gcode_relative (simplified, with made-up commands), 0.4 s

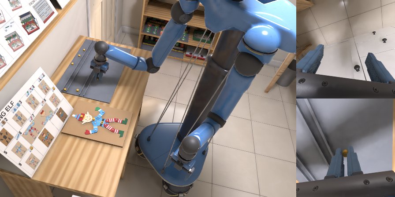R 445 -412 52, 7 -4 -100, -60 80 -7, 13. L 407 303 28, 3 1 -100, -26 97 0, 94. Base. Camera 964 578 1120, -47 -49 -74, -80 58 13

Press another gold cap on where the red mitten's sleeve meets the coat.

T1 G91 G1 X0.2 Y-0.6 Z0.1 A0.0 B0.0 C0.0 S0.0
